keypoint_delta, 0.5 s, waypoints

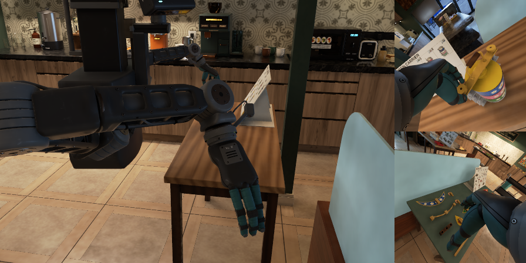R 96 385 546, 13 99 5, 27 1 -96, 96, tips 15 -12 123, 21 106 124, 4 106 125, -13 107 122. L 74 459 1741, 0 100 0, -99 0 11, 30, tips 14 -24 124, 24 -68 125, 6 -68 125, -11 -42 56. Base. Camera 1438, 0 38 93, 100 0 0

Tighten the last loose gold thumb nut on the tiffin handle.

R500500500 L501501499509499458490499541t500501500i500498500m500498500r501502509 B500500500
